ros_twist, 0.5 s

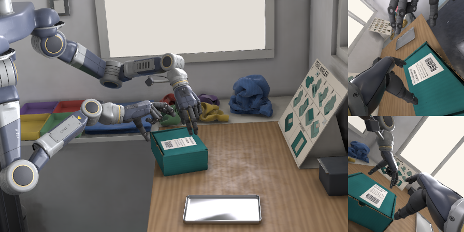R 500 18 174, 58 27 -77, 69 33 64, 96, tips 15 -10 123, 23 103 125, 6 105 126, -10 40 66, -21 39 60. L 577 149 119, 13 1 -99, -40 91 -5, 96, tips 15 12 123, 24 -106 124, 7 -106 125, -10 -40 66, -21 -40 59. Base. Camera 830 -1602 810, -16 93 -34, 99 15 -6

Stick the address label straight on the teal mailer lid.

right_twist: {linear: {x: 0.000, y: 0.001, z: 0.000}, angular: {x: 0.00, y: 0.00, z: 0.00}}
right_gripper: {position: 0.096}
right_thumb: {thumb_x: 0.000, thumb_y: -0.002, thumb_z: 0.000}
right_index: {index_x: 0.000, index_y: 0.002, index_z: -0.001}
right_middle: {middle_x: 0.000, middle_y: 0.000, middle_z: 0.000}
right_ring: {ring_x: 0.000, ring_y: 0.000, ring_z: 0.000}
right_little: {little_x: 0.000, little_y: 0.000, little_z: 0.000}
left_twist: {linear: {x: 0.133, y: 0.076, z: -0.041}, angular: {x: -0.02, y: 0.25, z: 0.05}}
left_gripper: {position: 0.096}
left_thumb: {thumb_x: 0.000, thumb_y: 0.000, thumb_z: 0.000}
left_index: {index_x: 0.000, index_y: 0.000, index_z: 0.000}
left_middle: {middle_x: 0.000, middle_y: 0.000, middle_z: 0.000}
left_ring: {ring_x: 0.000, ring_y: 0.000, ring_z: 0.000}
left_little: {little_x: 0.000, little_y: 0.000, little_z: 0.000}
cmd_vel: {linear: {x: 0.000, y: 0.000}, angular: {z: 0.000}}
